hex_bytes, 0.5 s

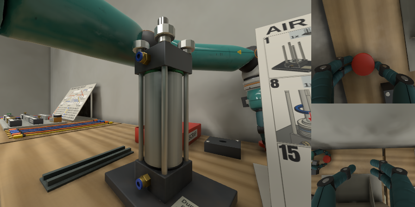R 500 -136 148, 20 94 28, 83 -1 -56, 33, tips 0 -26 145, 12 24 146, -12 24 146. L 309 104 317, 15 98 -11, -76 5 -64, 49, tips 0 34 145, 12 -32 147, -12 -32 147. Base. Head 34 0. Camera 129, 0 0 100, 100 0 0

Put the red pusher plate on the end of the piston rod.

800800800800800800BD2800800800800800800800800800809808801815812804C038007597C88008777E08008797E0800800800800800
